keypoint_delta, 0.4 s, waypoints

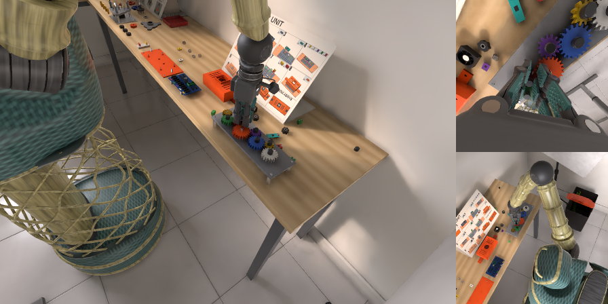R 83 477 562, 0 100 0, -45 0 -89, 15. Base. Camera 568, 5 75 66, 100 -7 0

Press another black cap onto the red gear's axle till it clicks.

R500508500494499486507500513 B500500500
